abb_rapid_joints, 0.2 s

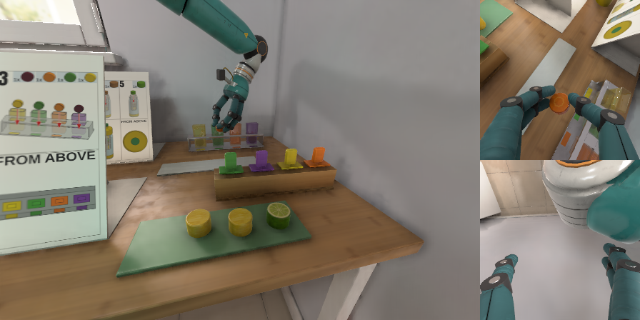R joints 161 -4 48 135 22 103 -7, 132 -310 430, 20 -9 -97, 44 90 1, 126, tips 0 -75 146, 12 74 147, -12 74 147. L joints 115 85 -114 78 -69 97 104, 416 500 114, -51 10 -86, -3 99 14, 22, tips 0 20 145, 12 -15 146, -12 -22 147. Torso joints 410. Base. Head 52 24. Camera 157 72 214, 57 72 -41, 78 -62 0
T_ROB_R: MoveAbsJ [161.0,-3.9,48.3,134.8,22.0,102.9,-6.7], vmax, fine, tool0;
T_ROB_R: g_MoveTo 126.1;
T_ROB_R: Set_thumb [0.0,-74.9,145.6];
T_ROB_R: Set_index [11.5,73.7,146.7];
T_ROB_R: Set_middle [-11.5,73.7,146.7];
T_ROB_L: MoveAbsJ [114.9,85.0,-113.8,78.2,-68.6,96.9,103.6], vmax, fine, tool0;
T_ROB_L: g_MoveTo 21.8;
T_ROB_L: Set_thumb [0.0,20.5,145.4];
T_ROB_L: Set_index [11.5,-15.0,145.6];
T_ROB_L: Set_middle [-11.5,-21.9,146.6];
Set_torso [410.2];
Set_base [0.0,0.0,0.0];
Set_head [51.6,24.0];

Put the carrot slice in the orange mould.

T_ROB_R: MoveAbsJ [160.4,-4.1,48.6,135.5,22.3,102.6,-6.7], vmax, fine, tool0;
T_ROB_R: Set_index [11.5,73.6,146.8];
T_ROB_R: Set_middle [-11.5,73.6,146.8];
T_ROB_L: MoveAbsJ [118.9,89.3,-114.2,82.5,-72.8,91.5,115.7], vmax, fine, tool0;
T_ROB_L: g_MoveTo 6.9;
T_ROB_L: Set_thumb [0.0,17.2,144.0];
T_ROB_L: Set_index [11.5,-15.4,145.7];
T_ROB_L: Set_middle [-11.5,-16.6,145.4];
Set_torso [413.0];
Set_base [0.1,0.0,0.0];
